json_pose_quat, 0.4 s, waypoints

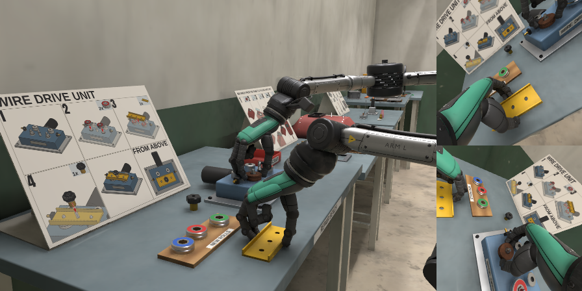R 518 251 67, 0 0 -100, 60 80 0, 36, tips 15 21 124, 24 72 126, 7 72 126, -10 40 66, -21 39 60. L 372 435 14, 0 0 -100, -99 -14 0, 44, tips 15 -15 124, 23 -75 125, 6 -75 125, -11 -42 56, -22 -41 51. Base. Camera 57 1016 319, 58 -79 -20, -80 -59 0
{"right": {"position": [0.518, 0.251, 0.067], "rotation": [0.001, 0.317, 0.948, 0.001], "gripper": 0.036, "thumb": [0.015, 0.021, 0.124], "index": [0.024, 0.072, 0.126], "middle": [0.007, 0.072, 0.126], "ring": [-0.010, 0.040, 0.066], "little": [-0.021, 0.039, 0.060]}, "left": {"position": [0.372, 0.435, 0.014], "rotation": [0.000, 0.755, -0.656, 0.000], "gripper": 0.044, "thumb": [0.015, -0.015, 0.124], "index": [0.023, -0.075, 0.125], "middle": [0.006, -0.075, 0.125], "ring": [-0.011, -0.042, 0.056], "little": [-0.022, -0.041, 0.051]}, "base": [0.000, 0.000, 0.000]}

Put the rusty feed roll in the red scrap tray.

{"right": {"position": [0.517, 0.251, 0.083], "gripper": 0.017, "thumb": [0.019, 0.058, 0.111], "index": [0.022, 0.052, 0.120], "middle": [0.005, 0.053, 0.118], "ring": [-0.010, 0.040, 0.064], "little": [-0.021, 0.039, 0.057]}, "left": {"position": [0.371, 0.435, 0.014], "gripper": 0.030, "thumb": [0.016, -0.037, 0.120], "index": [0.022, -0.064, 0.123], "middle": [0.006, -0.064, 0.122], "ring": [-0.011, -0.043, 0.056], "little": [-0.021, -0.041, 0.051]}}
